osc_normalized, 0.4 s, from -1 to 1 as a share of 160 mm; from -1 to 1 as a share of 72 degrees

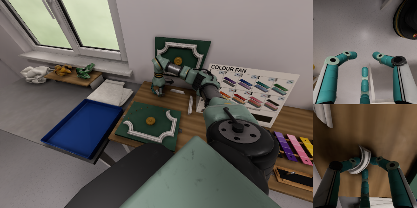R 541 -442 15, 0 0 -100, -12 99 0, 28, tips 0 -22 147, 19 11 147, -19 11 147. L 524 482 72, 0 0 -100, -54 -84 0, 45, tips 0 30 147, 26 -15 146, -26 -15 146. Base. Head -39 47. Camera 87 -50 541, 53 -43 -73, -63 -78 0

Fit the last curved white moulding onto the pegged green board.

[0.000, 0.000, 0.000, 0.000, 0.000, 0.000, 0.86, 0.000, -0.006, -0.012, -0.014, -0.011, -0.011, 0.012, -0.009, -0.012, 0.000, 0.000, 0.000, 0.000, 0.000, 0.000, 0.37, 0.000, 0.000, 0.000, 0.000, 0.000, 0.000, 0.000, 0.000, 0.000, 0.000, 0.000, 0.000, 0.000, 0.000]
